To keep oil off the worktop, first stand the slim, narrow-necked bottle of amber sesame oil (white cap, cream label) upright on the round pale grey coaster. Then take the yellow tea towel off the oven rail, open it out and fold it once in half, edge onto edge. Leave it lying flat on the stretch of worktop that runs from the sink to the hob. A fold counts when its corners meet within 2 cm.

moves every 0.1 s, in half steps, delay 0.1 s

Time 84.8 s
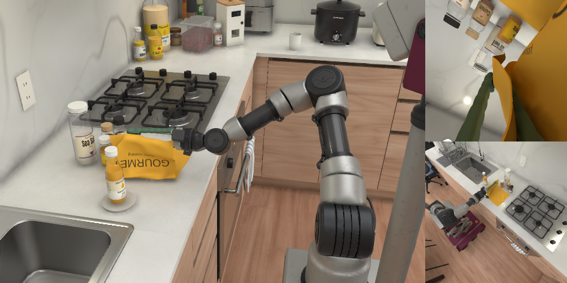C530 R433658532402501519486564425001e581620530

R494504450472500508500
R498502473485500505500
hold
R504498499
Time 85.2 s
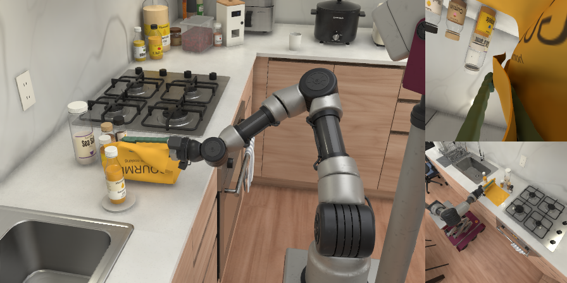C530 R432659525402500519484553417001e577621531

hold
hold
hold
hold
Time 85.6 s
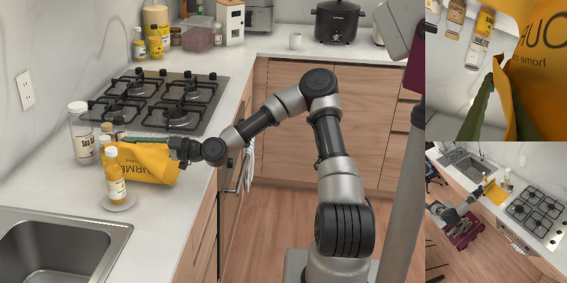C530 R432659525402500519484553417001e578621531

hold
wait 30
R504504520516500497500
R505510540536502493500
R507514552545502491500
